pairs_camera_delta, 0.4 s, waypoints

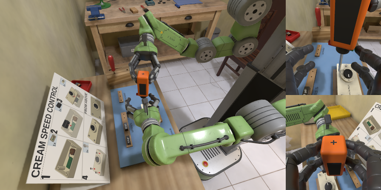R 3 -62 530, -8 96 -25, -99 -6 8, 35, tips 18 -24 146, 18 27 146, -18 27 146, -18 -24 146. L -11 28 592, -22 -48 85, 97 -20 14, 76, tips 18 47 146, 18 -45 146, -18 -45 146, -18 45 146. Base. Camera 655, -2 -64 -77

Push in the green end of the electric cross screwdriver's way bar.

R: position x=+1 y=+0 z=+0 rotation rx=-0.3 ry=+0.3 rz=-0.3 grip=-15 thumb thumb_x=+0 thumb_y=+35 thumb_z=-19 index index_x=+0 index_y=-51 index_z=-31 middle middle_x=+0 middle_y=-50 middle_z=-30 ring ring_x=+0 ring_y=+48 ring_z=-30 | L: position x=+12 y=+2 z=-4 rotation rx=-0.2 ry=-0.2 rz=-0.1 grip=-1 thumb thumb_x=+0 thumb_y=-1 thumb_z=+0 index index_x=+0 index_y=+0 index_z=+0 middle middle_x=+0 middle_y=+0 middle_z=+0 ring ring_x=+0 ring_y=+0 ring_z=+0 | base forward=+0 left=+0 turn_left=+0.0
